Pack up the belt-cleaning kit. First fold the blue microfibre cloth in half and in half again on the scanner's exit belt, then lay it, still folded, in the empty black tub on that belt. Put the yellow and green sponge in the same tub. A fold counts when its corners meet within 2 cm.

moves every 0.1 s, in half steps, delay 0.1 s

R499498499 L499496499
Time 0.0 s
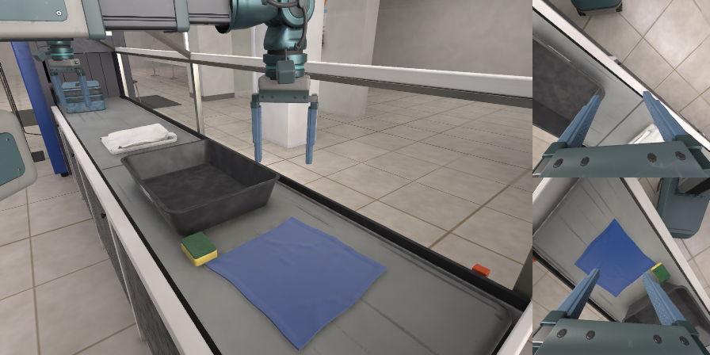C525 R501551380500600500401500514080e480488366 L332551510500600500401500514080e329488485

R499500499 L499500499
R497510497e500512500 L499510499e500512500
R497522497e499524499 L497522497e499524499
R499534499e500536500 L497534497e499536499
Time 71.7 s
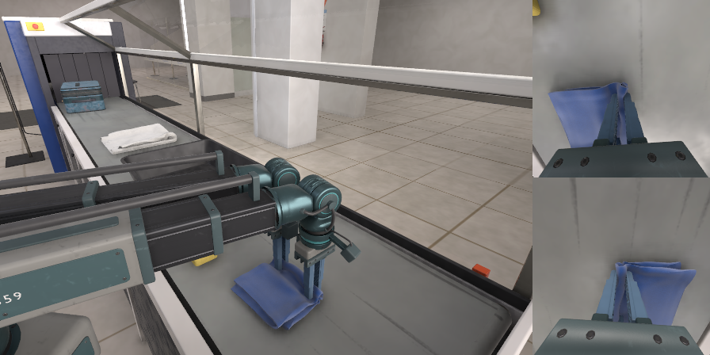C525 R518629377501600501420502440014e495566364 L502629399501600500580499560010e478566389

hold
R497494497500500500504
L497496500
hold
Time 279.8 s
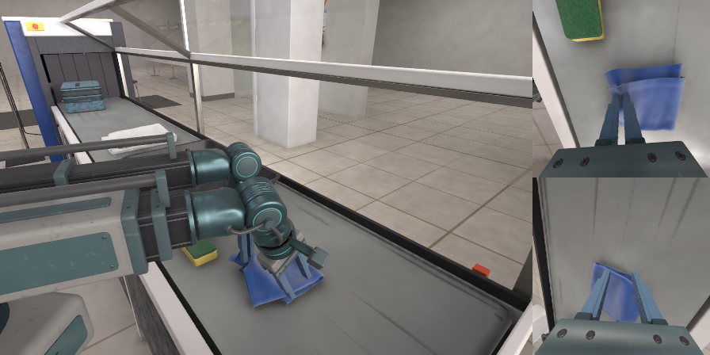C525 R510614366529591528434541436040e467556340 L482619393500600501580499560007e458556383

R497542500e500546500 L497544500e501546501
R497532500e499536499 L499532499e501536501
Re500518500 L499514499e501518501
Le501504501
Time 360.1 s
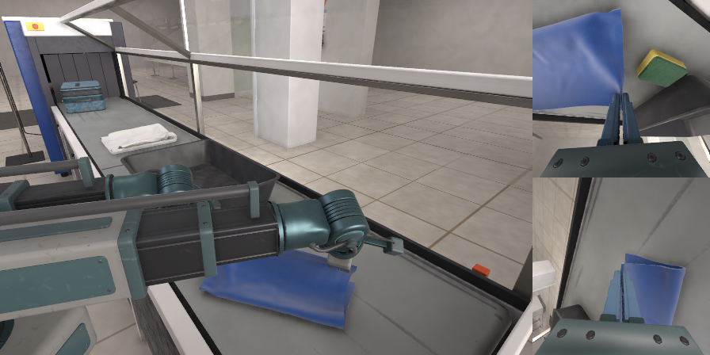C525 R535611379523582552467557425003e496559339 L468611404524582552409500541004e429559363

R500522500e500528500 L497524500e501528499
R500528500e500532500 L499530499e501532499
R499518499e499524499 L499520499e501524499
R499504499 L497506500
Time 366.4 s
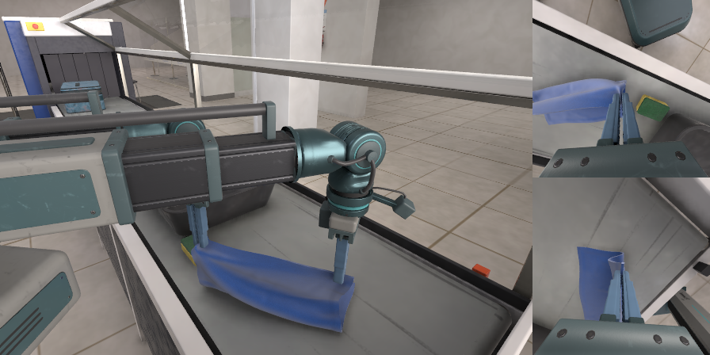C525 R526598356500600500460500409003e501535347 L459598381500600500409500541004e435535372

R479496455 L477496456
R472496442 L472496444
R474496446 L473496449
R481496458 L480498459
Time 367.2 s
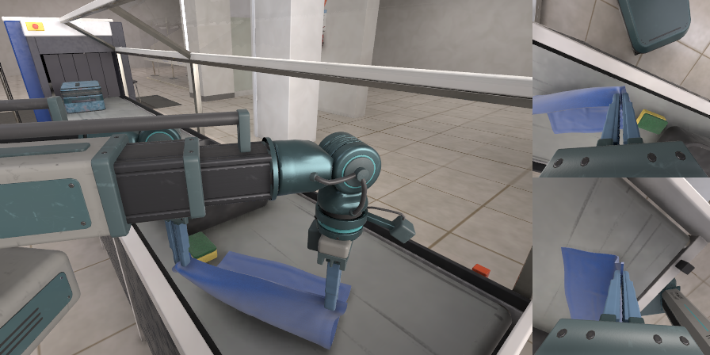C525 R519598342500600501460501409003e494535335 L452598367500600500409500541004e428535359

hold
hold
R499496499
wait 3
R507496526 L507498526
R515496551 L515498553
R517498562 L521498566
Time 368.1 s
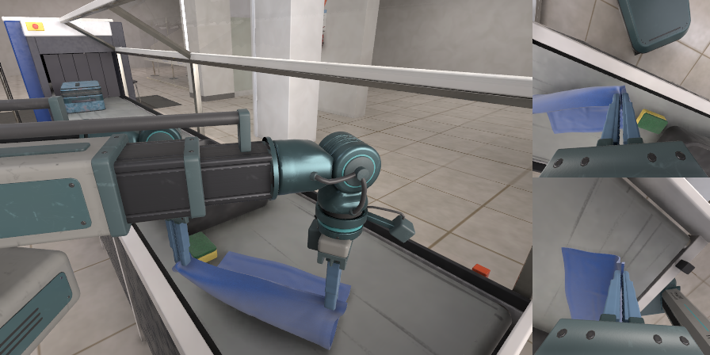C525 R520598345500600500460500409003e496535340 L453598371500600500409500541004e430535364

R516496558 L519498564
R514496546 L515496551
R508496533 L509496535
R502496517 L502496517
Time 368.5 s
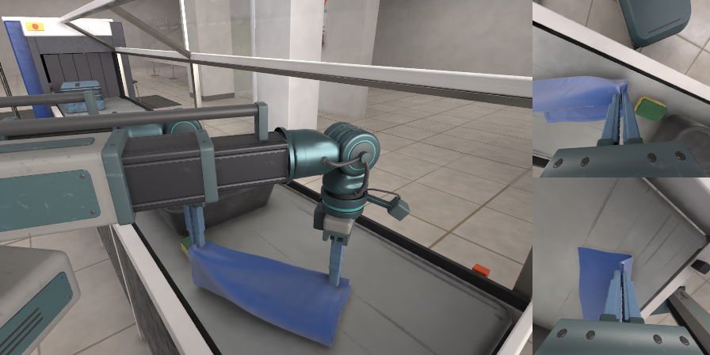C525 R524598356500600500460500409003e499535347 L457598382500600500409500541004e433535373

hold
hold
L499496499
hold
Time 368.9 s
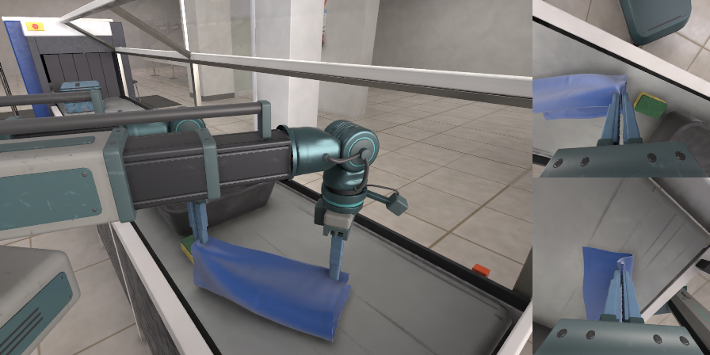C525 R524598358500600500460500409003e500535349 L458598384500600500409500541004e434535374

hold
R500496497
hold
hold
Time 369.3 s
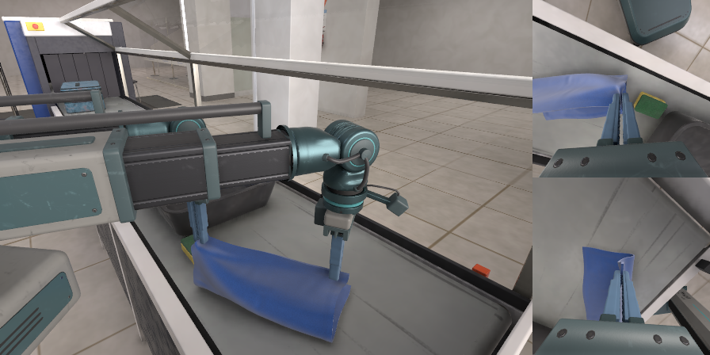C525 R524598358500600500460500409003e500535349 L458598384500600500409500541004e434535374

hold
hold
hold
R511496528 L501496510
R519496552 L506496519
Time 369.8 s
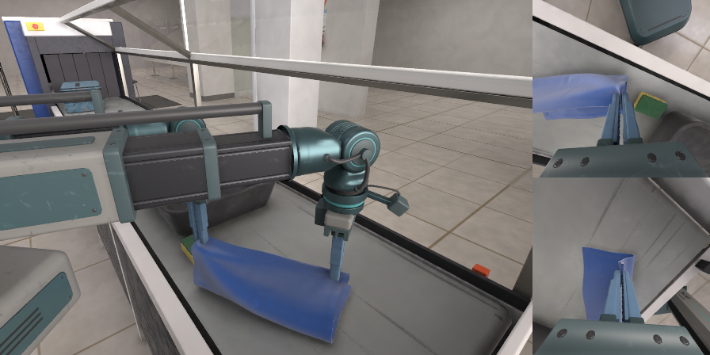C525 R524598358500600500459500409003e501535351 L458598384500600500409500541004e434535375

R516496542 L505498514
R505496514
hold
hold
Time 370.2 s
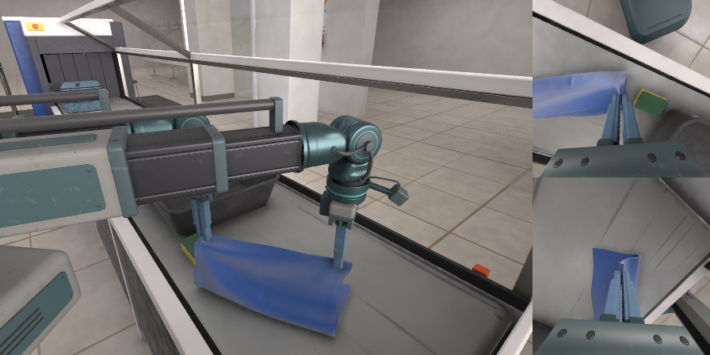C525 R527598365500600500460500409003e503535355 L459598387500600500409500541004e435535377

hold
hold
hold
hold
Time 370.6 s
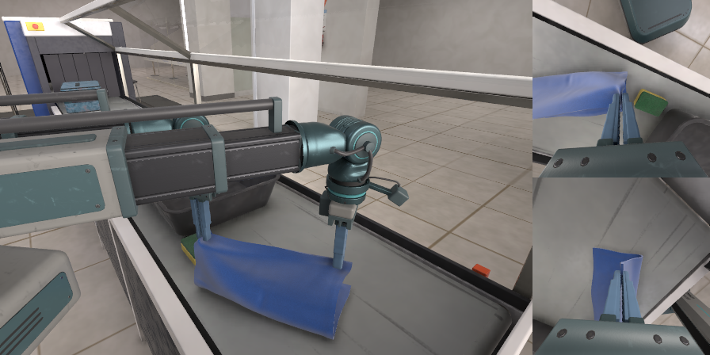C525 R527598365500600500460500409003e503535355 L459598387500600500409500541004e435535377

R499496501
hold
hold
R499496499
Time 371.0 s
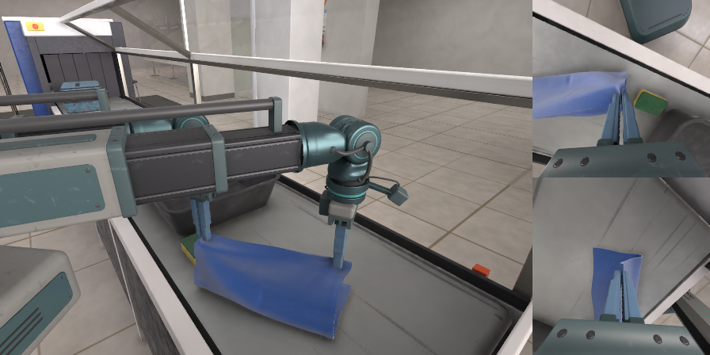C525 R527598365500600500460500409003e503535356 L459598387500600500409500541004e435535377

hold
hold
hold
hold
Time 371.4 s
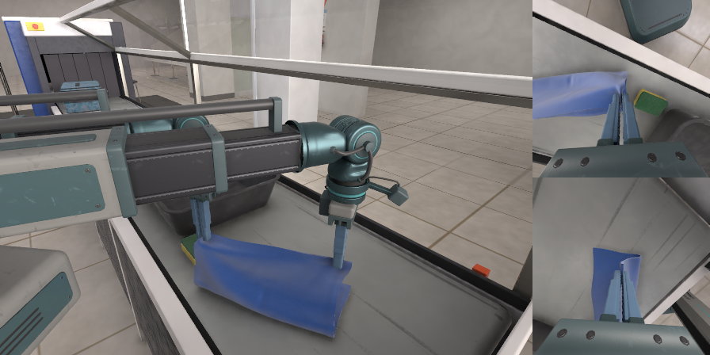C525 R527598365500600500460500409003e503535356 L459598387500600500409500541004e435535377

hold
R499498499 L497500500
R499510499e501514501 L497510500e501514501
R499526499e501530501 L497526500e501530501
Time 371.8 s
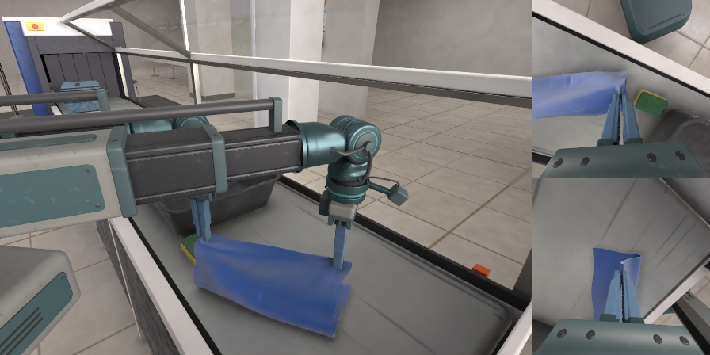C525 R527598365500600500460500409003e503535356 L459598387500600500409500541004e435535377

R499542499e501540501 L500542500e501540501
R499548499e501544501 L500550500e501544501
R499548499e501544501 L497550500e501544501
R500542500e501544501 L496542498e500544500
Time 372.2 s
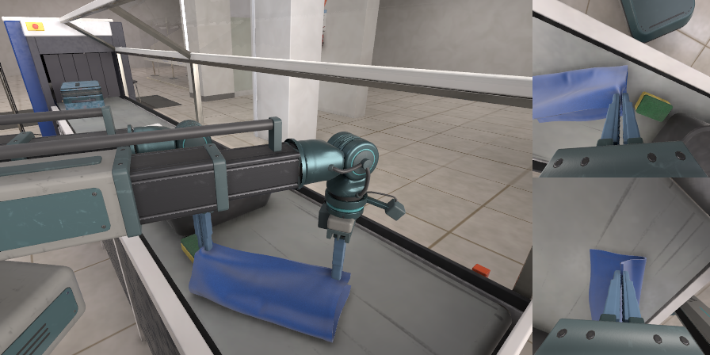C525 R527606365500600500460500409003e503543355 L459606387500600500409500541004e436543377

R499528501e501532501 L497528500e500532500
R497508500
hold
hold
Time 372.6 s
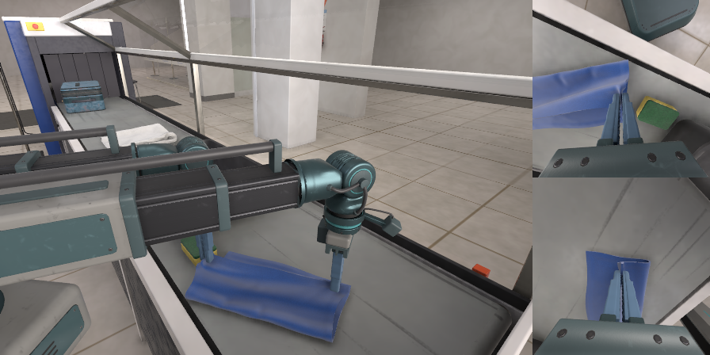C525 R527613365500600500460500409003e503550356 L459613387500600500409500541004e435550377

hold
R506496513 L506496519
R512496529 L516496539
R517496538 L521498551
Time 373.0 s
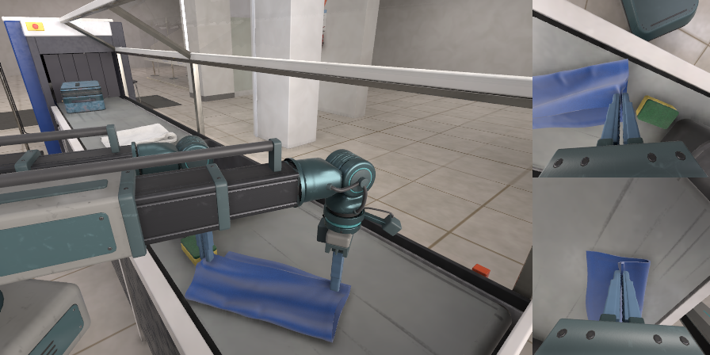C525 R528613366500600500460500409003e504550356 L460612388500600500409500541004e436550378

R515496535 L520496547
R513496526 L515496535
R507496517 L508496525
R502496509 L503498513
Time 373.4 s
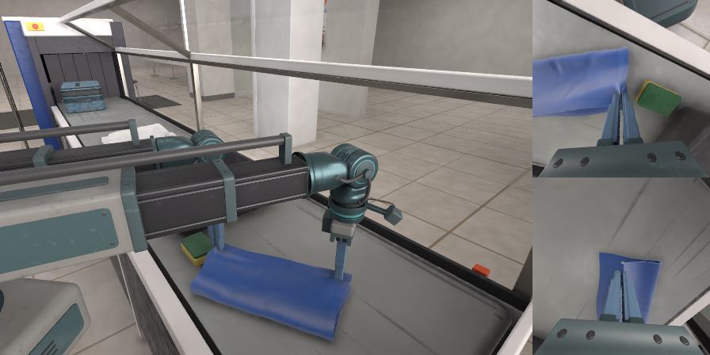C525 R531613374500600500460500409003e508550363 L464613398500600500409500541004e441550387

hold
hold
hold
hold
R499504499e503508500 L497504500e500508500
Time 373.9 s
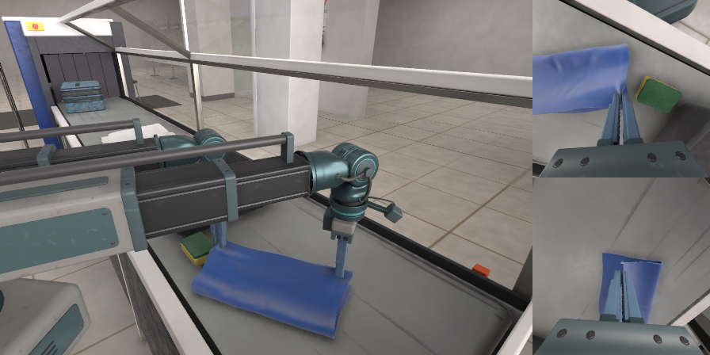C525 R532613375500600500460500409003e508550364 L465613400500600500409500541004e442550388

R499518499e503524500 L497520500e501524501
R499534499e503536500 L499534499e501536501
R499538499e501542501 L499540499e503542500
R499532499e501536501 L499532499e500536500
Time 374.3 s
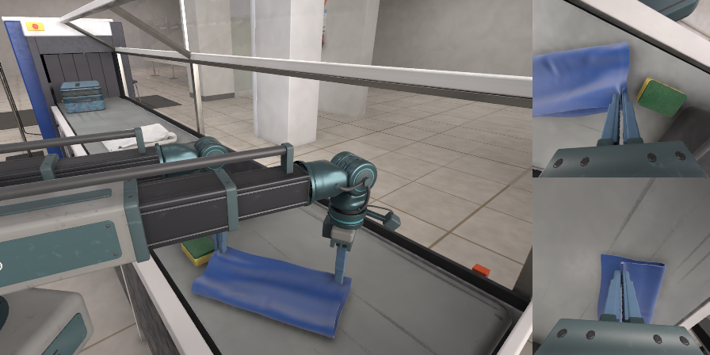C525 R532618375500600500460500409003e508554364 L465618400500600500409500541004e442554388

R499514499e501520501 L497516500e501520501
hold
hold
hold
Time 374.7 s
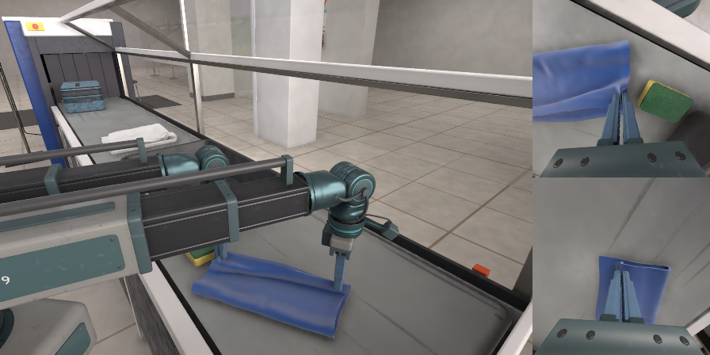C525 R532622375500600500460500409003e508559364 L465622400500600500409500541004e442559388

hold
R509496519 L509496522
R515496535 L519496542
R511496528 L515498535
R502496509
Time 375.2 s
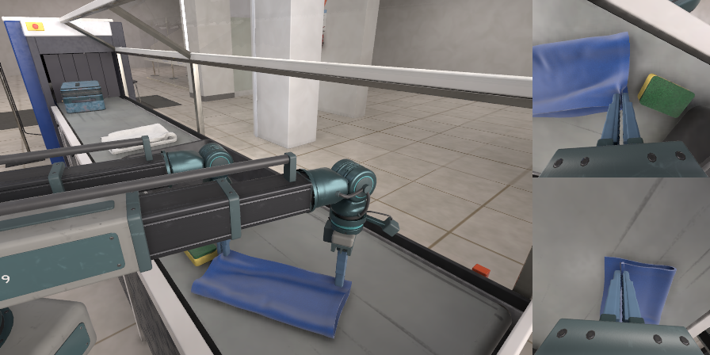C525 R534622379500600500460500409003e511559368 L467622405500600500409500541004e445559394

L497496500
hold
L497498500
R499506499e501510501 L497506500e500510500
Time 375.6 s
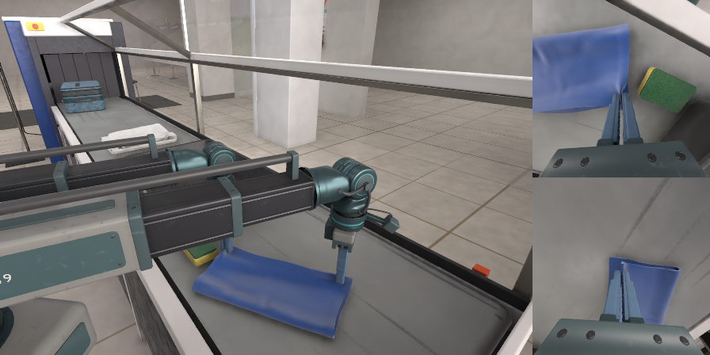C525 R534622380500600500460500409003e511559368 L468622406500600500409500541004e445559394

R499520499e501524501 L497520500e501524501
R500530500e501534501 L499530499e501534501
R500526500e501530501 L499528499e501530499
R499512499e501516501 Le500516500
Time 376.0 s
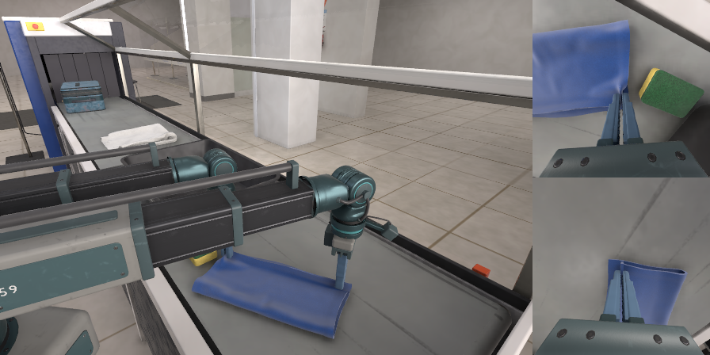C525 R534627380500600500460500409003e511563368 L468627406500600500409500541004e445563394

hold
hold
R502496511 L503496513
R507496520 L508498525
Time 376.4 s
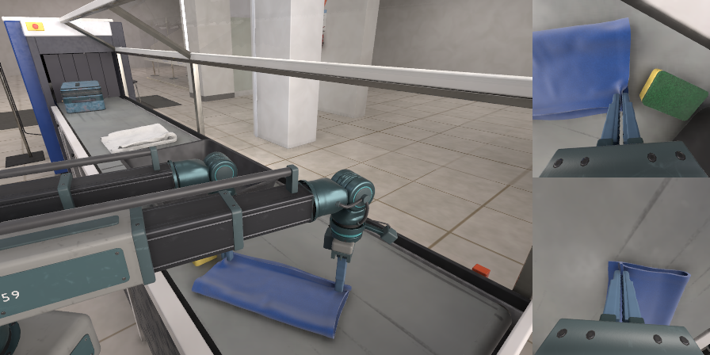C525 R534628380500600500460500409003e511565368 L468628406500600500409500541004e445565394

R506496516 L506498519
hold
L497496500
hold
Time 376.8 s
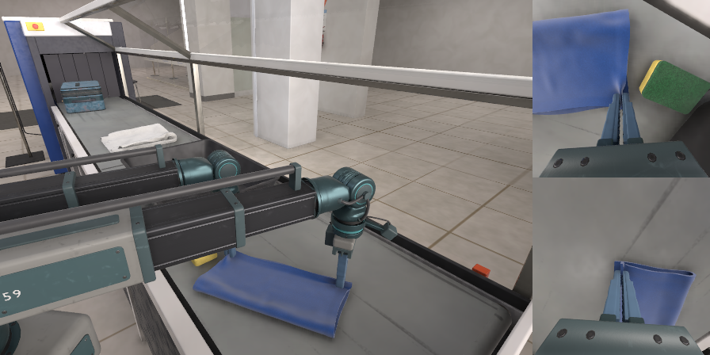C525 R535628383500600500460500409003e512565371 L469628409500600500409500541004e446565397

R499496499500500500540 L499496499500500500530
R499496499500500500540 L499496499
R499496499500500500540
R499496499500500500536
hold
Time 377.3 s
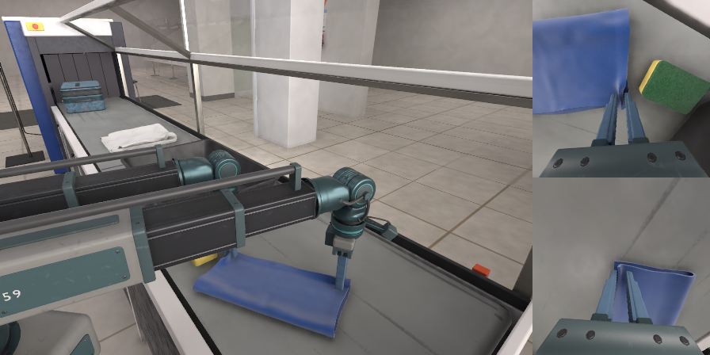C525 R535628383500600500460500409023e512565371 L469628409500600500409500541020e446565397

hold
hold
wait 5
R497490500 L499492499
R497478500e501482501 L499478499e500482500
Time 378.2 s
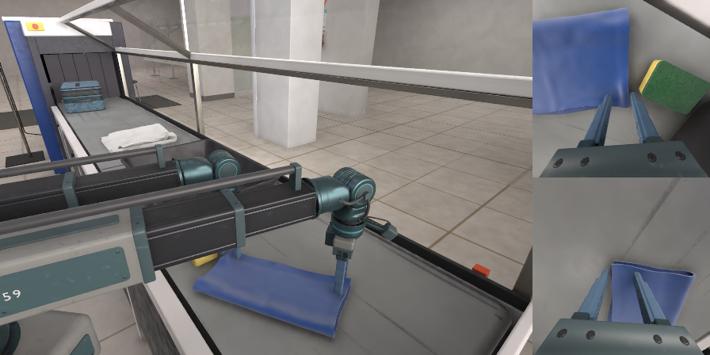C525 R535628383500600500460500409044e512565371 L469628409500600500409500541034e446565397

R499460499e501466501 L497462500e500466500
R499448499e501456501 L497448500e500456500
R499444499e501454501 L499446499e500454500
R499450499e501456501 L499450499e501456499
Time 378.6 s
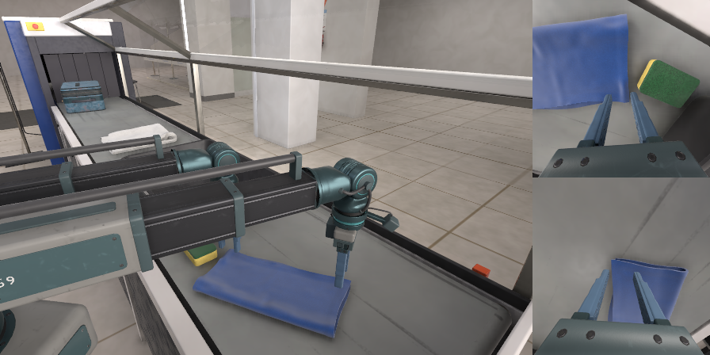C525 R535622383500600500460500409044e512559371 L469622409500600500409500541034e446559397

R499462499e501466501 L499462499e500466500
R499480499
hold
hold
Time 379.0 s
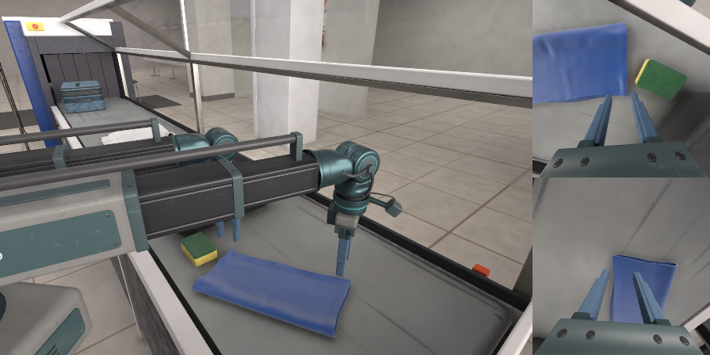C525 R535615383500600500460500409044e512552371 L469615409500600500409500541034e446552397

hold
R497496500500502500514 L499496499500502500524
R490496498501508499500 L504496496500516500500
R485496495501514499500 L510496494500530500500
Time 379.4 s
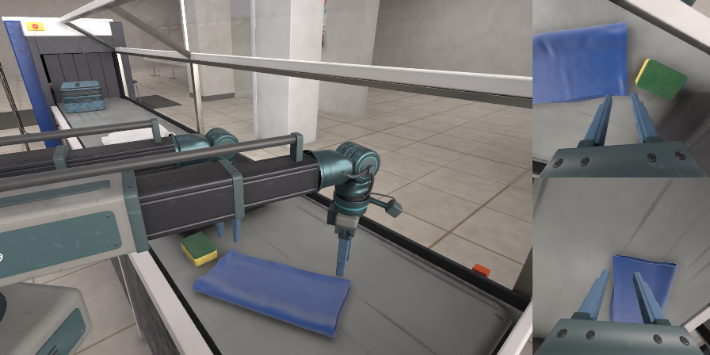C525 R535615383500600500459500409044e512552371 L469615409500600500409500542034e447552397

R479496492501518499500 L512496492500536500500
R479496492501520499500 L512496492499536499500
R481496493501518499500 L512496492497536500500
R482496492501518499500 L512496492499538501500
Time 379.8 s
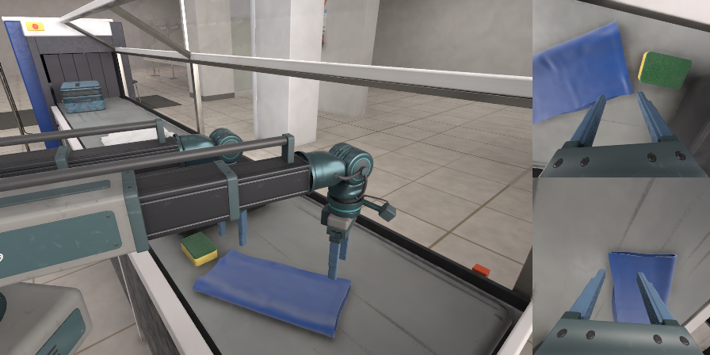C525 R532615382501600501448502415058e508552369 L472615408500600500422500562058e449552396

R482496492503518500500 L513496491500538500500
R481496493501518501500 L512496492500536500500
R481496493500518500500 L513496494499536499500
R481496493501520499500 L513496494499538499500
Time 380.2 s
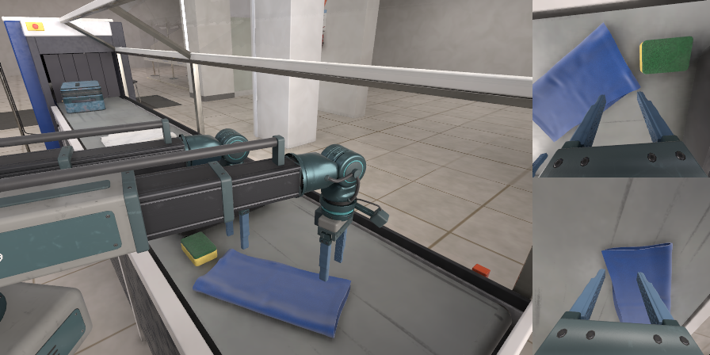C525 R528615380501600502437502422058e504552367 L475615406499600499442501582058e452552395

R481496490503520500500 L512496492500538500500
R482496492503518500500 L512496492500536500500
R481496493501518499500 L513496491499536499500
R481496493501518499500 L513496491497538500500
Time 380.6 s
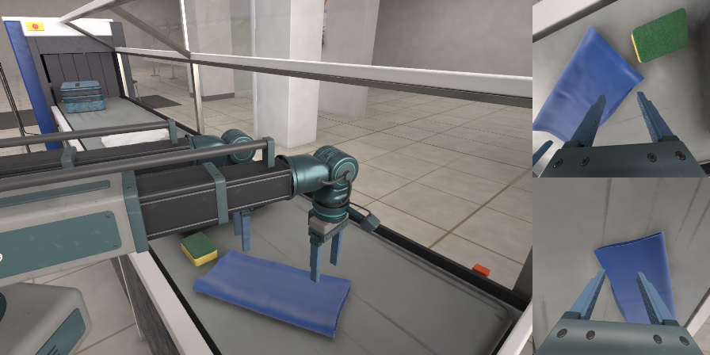C525 R524615379501600504427503432058e500552365 L478615405499600498467502594058e455552395

R479496492503518500500 L512496492497538500500
R481496493503518500500 L512496492499536499500
R481496493501518501500 L512496492499536499500
R481496493501518501500 L512496492499536499500
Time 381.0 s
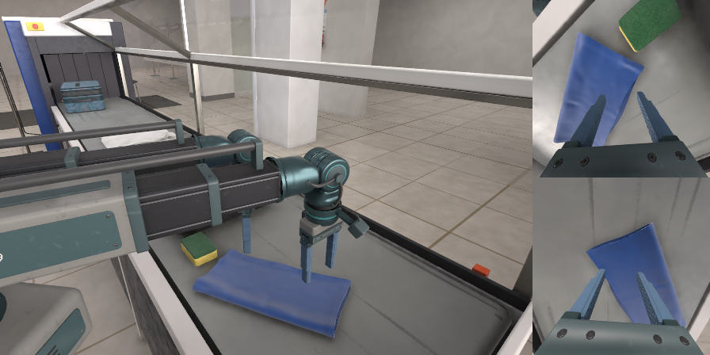C525 R520615377502600505417505444058e495552363 L481615403499600496498503600058e459552394

R481496493503518500500 L512496492499536499500
R479496492501518499500 L513496491499536499500
R481496490501518499500 L513496491499538499500
R482496492503518500500 L512496492499538499500
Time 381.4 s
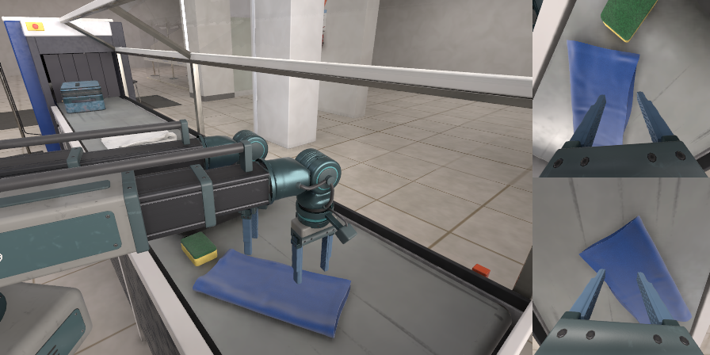C525 R516615376503600506411505455058e492552361 L484615402499600496522505598058e462552394

R481496493503520500500 L512496492499536499500
R481496493501520501500 L513496491499536499500
R481496493501518501500 L513496491499536499500
R482496492503518500500 L512496492499538499500
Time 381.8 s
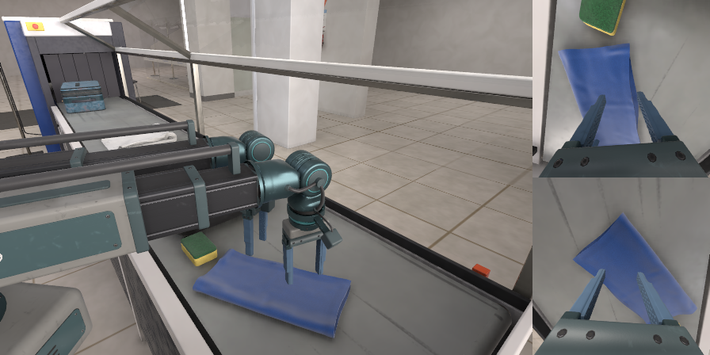C525 R512615374503600507405505470058e487552359 L487615400498600495551506586058e466552392

R481496493503518500500 L513496494499538499500
R481496493503518500500 L513496494499536499500
R481496493501518501500 L512496492499536499500
R481496493501518501500 L512496492497536497500
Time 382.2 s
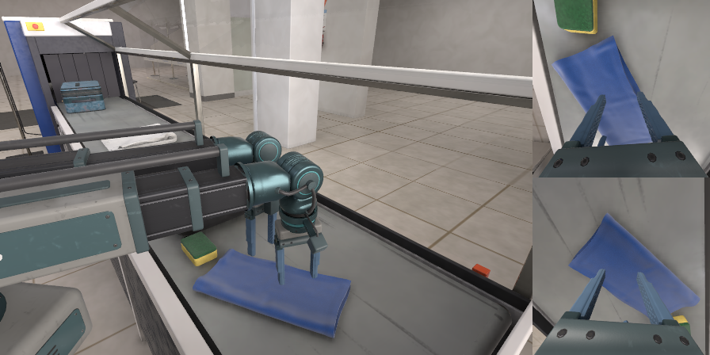C525 R509615373504600508402505481058e483552357 L490615399497600494570506571058e469552392

R481496493503518500500 L512496492497536497500
R481496493503518500500 L512496492499536499500
R481496490503518500500 L512496492499538499500
R481496493501518501500 L513496494497538497500
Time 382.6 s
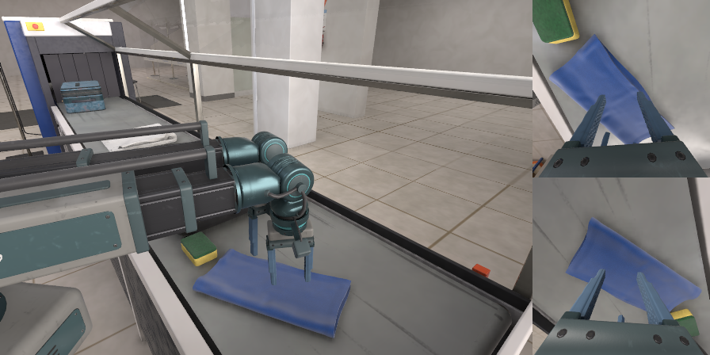C525 R505615372504600509400505495058e479552355 L493615397497600493587506549058e472552391

R481496493501518501500 L512496492497536497500
R481496493503518500500 L513496491497536497500
R481496493504518502500 L513496491497536497500
R481496493504518502500 L512496492497538497500
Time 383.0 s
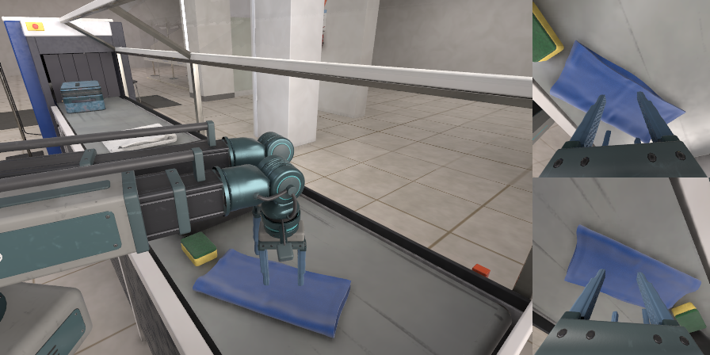C525 R501614370505599510400504509058e475552353 L496615396497600492597505523058e475552391

R482496492501518501500 L512496492500538497500
R482496492501518501500 L512496492500536497500
R481496493503518500500 L512496492497536497500
R481496493503518500500 L513496494497536497500
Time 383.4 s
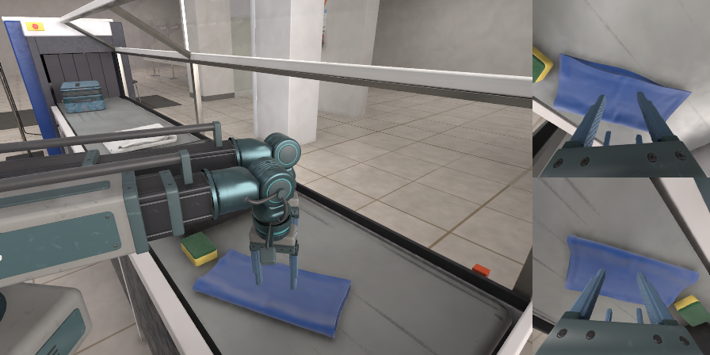C525 R497614369505599511403502524058e470552350 L500615394496600492600503492058e479552389

R481496493501518501500 L515496492497536497500
R481496493503518503500 L512496492497536497500
R483496493501514501500 L507496493497528497500
R488496495503510500500 L506496495499520499500
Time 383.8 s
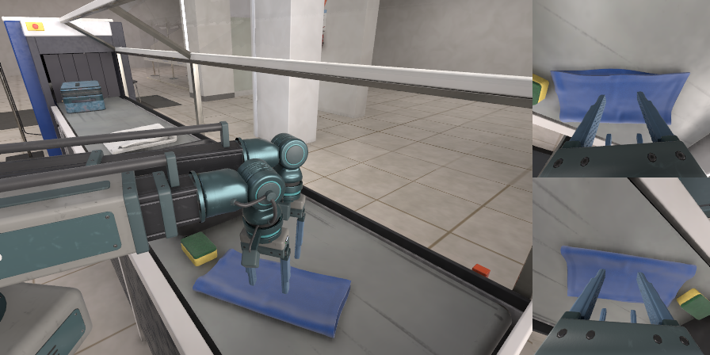C525 R494614368505599512406501535058e467552349 L502615393496599491595501468058e481552389

hold
R499496499500502500500
hold
hold
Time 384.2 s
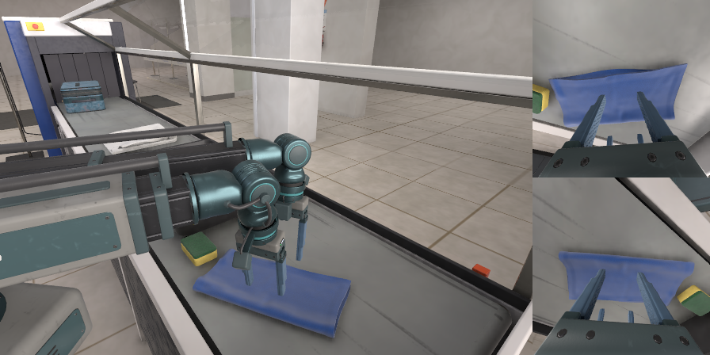C525 R493614367506599513408500540058e466552348 L503615392496599491592500460058e482552389

R497496500
hold
R497496500500498500500 L496496501500498500500
R497496503500494500500 L494496505500494500500
R498496504500492500500 L493496507500494500500
